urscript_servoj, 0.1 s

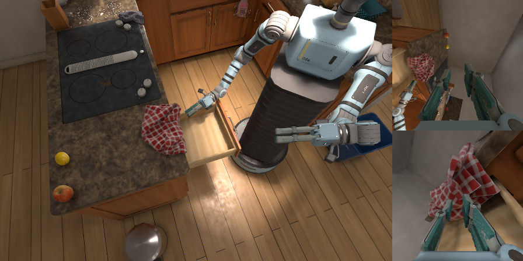R joints -16 24 65 -128 -36 36, 364 -484 891, 90 -43 -8, -32 -51 -80, 22. L joints 61 -9 85 54 -88 -112, 553 -44 1353, 39 -89 -24, 23 -16 96, 30. Torso joints 472. Camera 923 -159 1970, -39 -20 -90, -45 89 0
servoj([-0.2814, 0.4225, 1.1320, -2.2286, -0.6319, 0.6277]) # right
rq_move(208) # right
servoj([1.0688, -0.1528, 1.4843, 0.9383, -1.5416, -1.9530]) # left
rq_move(191) # left
set_torso([0.472])

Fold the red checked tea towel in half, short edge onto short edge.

servoj([-0.3133, 0.4566, 1.1493, -2.2687, -0.6189, 0.5425]) # right
servoj([1.0689, -0.1532, 1.4846, 0.9373, -1.5418, -1.9530]) # left
